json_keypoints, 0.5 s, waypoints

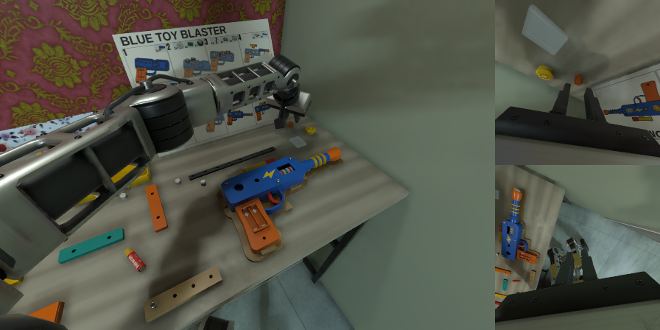R 322 -269 287, 0 0 -100, -26 -97 0, 15. L 696 -3 38, 54 -20 -82, 34 94 0, 27. Base. Head 12 45. Camera 120 17 382, 69 15 -71, 21 -98 0
{"right": {"points": [321.9, -269.2, 407.4, 326.4, -252.3, 287.3, 317.2, -286.4, 287.4]}, "left": {"points": [631.6, 20.4, 136.5, 703.9, 19.2, 37.8, 687.9, -25.3, 38.0]}, "base": [0.0, 0.0, 0.000], "head": [0.211, 0.785]}

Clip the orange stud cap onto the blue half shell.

{"right": {"points": [321.8, -269.1, 407.4, 326.3, -252.2, 287.4, 317.1, -286.3, 287.4]}, "left": {"points": [629.3, 19.4, 119.6, 701.9, 18.3, 21.2, 685.9, -26.3, 21.3]}}
